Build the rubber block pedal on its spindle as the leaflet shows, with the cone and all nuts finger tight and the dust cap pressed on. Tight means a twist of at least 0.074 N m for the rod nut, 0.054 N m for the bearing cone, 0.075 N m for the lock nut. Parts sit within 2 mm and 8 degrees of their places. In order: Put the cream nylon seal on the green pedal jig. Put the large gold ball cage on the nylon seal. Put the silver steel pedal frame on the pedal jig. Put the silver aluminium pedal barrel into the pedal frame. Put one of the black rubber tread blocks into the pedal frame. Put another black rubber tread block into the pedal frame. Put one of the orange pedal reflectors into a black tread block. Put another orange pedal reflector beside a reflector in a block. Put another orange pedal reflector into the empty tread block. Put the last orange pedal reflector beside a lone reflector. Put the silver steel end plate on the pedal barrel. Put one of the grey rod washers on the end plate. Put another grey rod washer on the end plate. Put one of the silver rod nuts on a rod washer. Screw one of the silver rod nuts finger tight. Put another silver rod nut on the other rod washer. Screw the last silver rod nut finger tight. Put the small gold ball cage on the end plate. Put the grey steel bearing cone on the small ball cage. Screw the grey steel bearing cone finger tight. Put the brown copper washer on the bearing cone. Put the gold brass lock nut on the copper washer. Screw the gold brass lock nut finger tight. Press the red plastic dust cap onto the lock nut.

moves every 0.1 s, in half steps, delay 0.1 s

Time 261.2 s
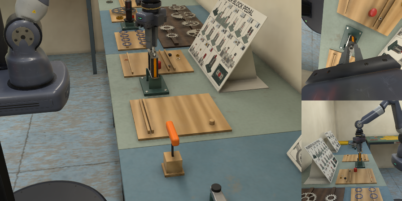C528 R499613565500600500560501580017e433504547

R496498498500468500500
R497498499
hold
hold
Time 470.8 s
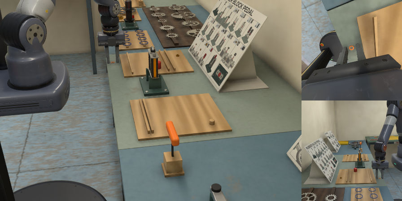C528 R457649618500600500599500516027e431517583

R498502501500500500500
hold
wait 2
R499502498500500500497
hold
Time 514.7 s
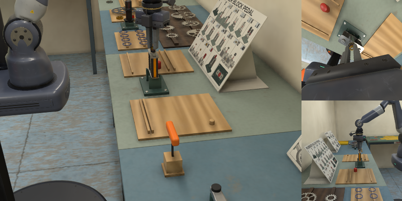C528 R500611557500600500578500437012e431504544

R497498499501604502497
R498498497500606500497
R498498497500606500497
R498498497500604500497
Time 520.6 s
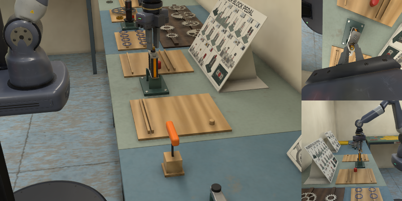C528 R500611557500600500568500573020e432504544

hold
hold
hold
hold
R497500499500500500496
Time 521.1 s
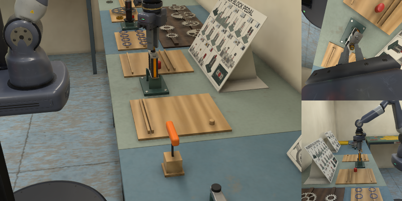C528 R500611557500600500557500582020e432504544

hold
R500498500502500499496
hold
R498498497500500500496
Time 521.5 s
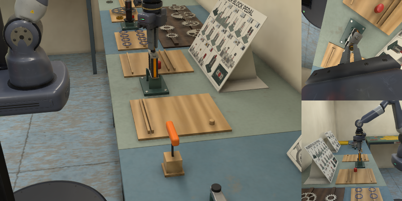C528 R500611557500600500557500582013e432504544

hold
hold
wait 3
R498498497500512500500
R498498497500530500500
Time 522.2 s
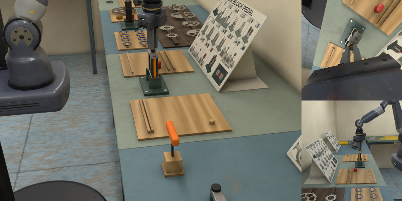C528 R500611557500600500558500581012e432504544

R498498497500556500500
R498500497498580501500
R498500497498594501500
R498500497500598500500
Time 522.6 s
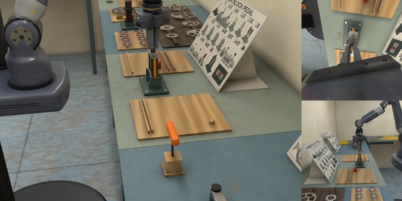C528 R500611557500600500589500546012e432504544

R499500498500600500500
R498498497500600500500
R498498497500598500500
R498498497500598500500
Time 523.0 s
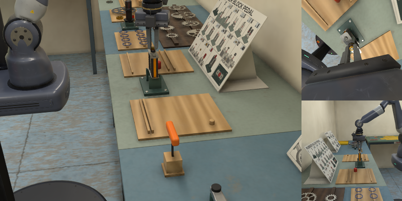C528 R500611557500600500596500472012e432504544

R498498497500598500500
R498500497500600500500
R498500497500598500500
R498500497500598500500
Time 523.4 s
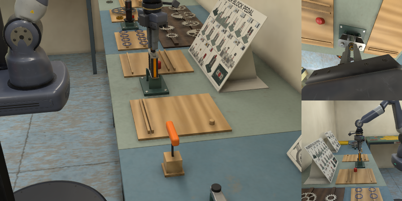C528 R500611557500600500560500420012e432504544

R498498497500588500500
R498498497500566500500
R498498497500542500500
R498498497500518500500
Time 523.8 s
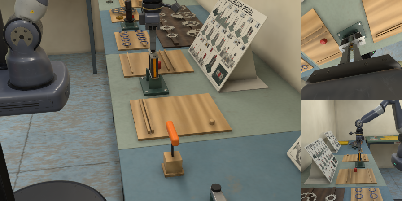C528 R500611557500600500500500400012e432504544

hold
hold
R498498497500520500500
R498498497500544500500
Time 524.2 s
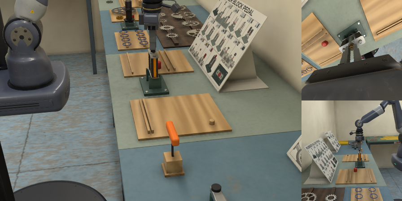C528 R500611557500600500490500401012e432504544

R498498497500570500500
R498498497500588500500
R498498497500596500500
R498498497500598500500
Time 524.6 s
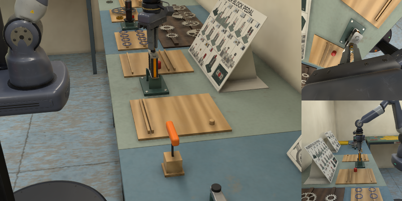C528 R500611557500600500445500416012e432504544

R498500497500598500500
R498500497500598500500
R498500497500598500500
R498500497500598500500
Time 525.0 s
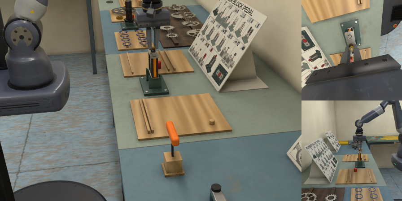C528 R500611557500600500403500476012e432504544

R498500497500598500500
R498500497500598500500
R498498497500598500500
R498498497500594500500
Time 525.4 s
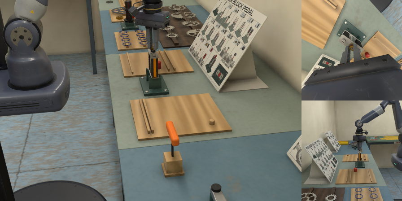C528 R500611557500600500417500556012e432504544

R498498497500578500500
R498498497500556500500
R498498497498530501500
hold
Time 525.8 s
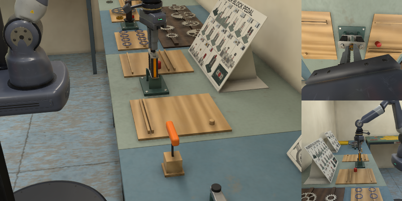C528 R500611557501600500456500590012e432504544

hold
hold
R499500498500500500514
R499500498500500500508
hold
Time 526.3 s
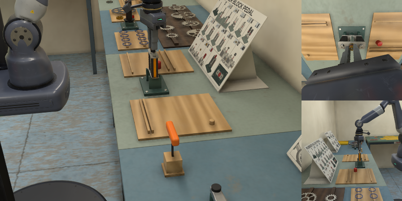C528 R500611557500600500458500591014e432504544

hold
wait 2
R497500499500496500500
R497500499500478500500
R499498498500454500500
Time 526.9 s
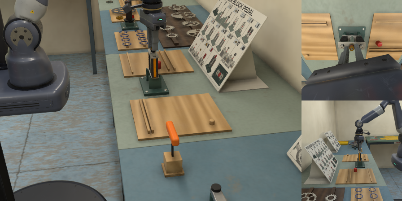C528 R500612557500600500454500589020e432504544

R499498498500426500500
R499498498500404500500
R499500498500396500500
R499500498500396500500
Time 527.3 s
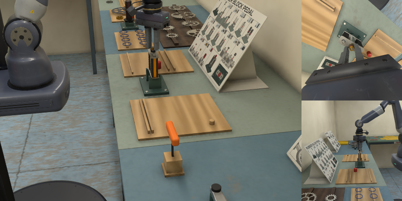C528 R500611557500600500412500548020e432504544

R497500499501394502500
R498498501501394502500
R497498499500394500500
R497498499500396500500
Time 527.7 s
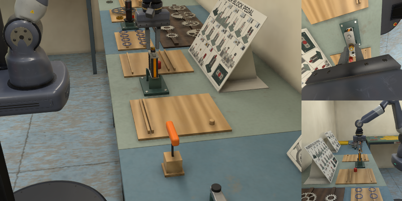C528 R500611557500600500402500479020e432504544

R499498498500394500500
R502498499500394500500
R502498499500394500500
R501498497500392500500
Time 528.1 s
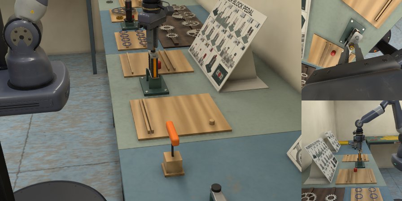C528 R500611557500600500456500410020e432504544

R499498498500396500500
R497500499500396500500
R497500499500394500500
R499498498500394500500
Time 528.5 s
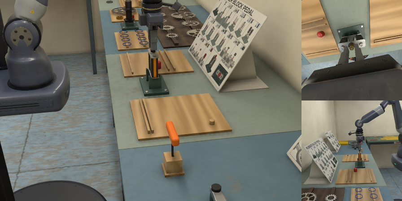C528 R500611557500600500534500406020e432504544

R499498498500394500500
R500498500500394500500
R499498498500394500500
R499500498500394500500
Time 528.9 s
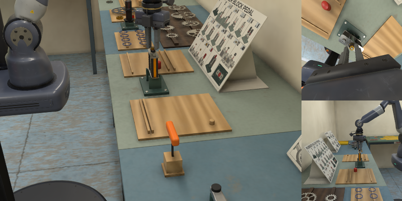C528 R500611557500600500591500460020e432504544

R499500498500396500500
R499498498500396500500
R499498498500394500500
R499500498500398500500
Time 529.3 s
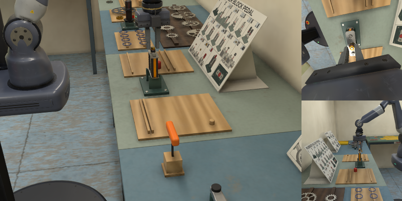C528 R500611557500600500593500538020e432504544

R499502498500416500500
R500500500500440500500
R500498500500468500500
hold
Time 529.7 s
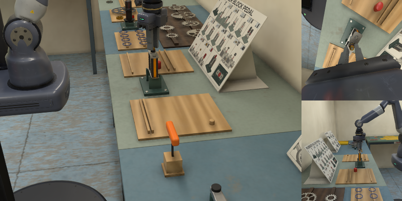C528 R500611557500600500558500581020e432504544

hold
R499500498
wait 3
R499498498500500500496
hold
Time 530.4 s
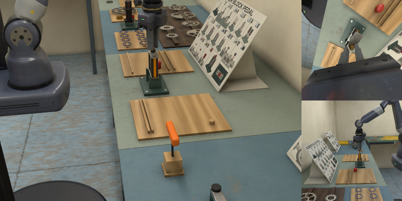C528 R500611557500600500557500582020e432504544

R499498498500500500496
hold
R497500499500500500497
hold
R497500499500500500497
R499500498500500500497
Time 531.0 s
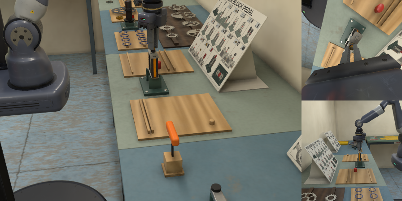C528 R500611557500600500557500582012e432504544

R499500498500500500497
R499500498500500500497
R497500499500510500497
R497500499500530500497
R497500499500552500497
R496500498500574500497
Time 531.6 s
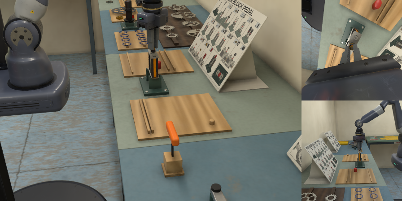C528 R500611557500600500569500572012e432504544

R496500498500588500497
R498500497500592500497
R498500497500592500497
R498500497500592500497
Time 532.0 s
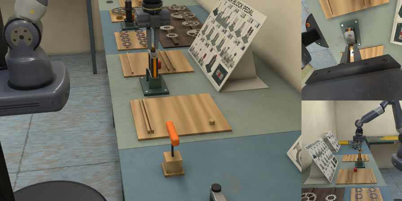C528 R500611557500600500597500524012e432504544

R499500498500592500505
R499500498500590500500
R499500498500580500500
R499500498500562500500
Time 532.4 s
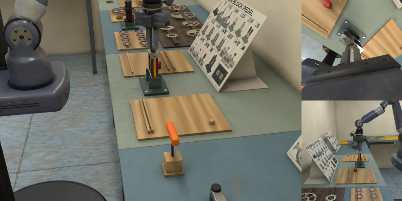C528 R500611557500600500586500449012e432504544

R498500497500540500500
hold
hold
R498500497500500500500
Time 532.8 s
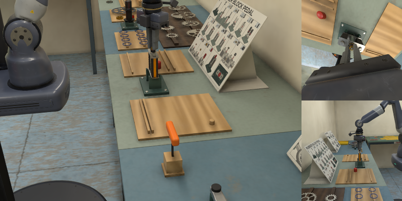C528 R500611557500600500571500429012e432504544

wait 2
R499500498500518500500
R497500499500540500500
R497500499500564500500
R497498499501582502500
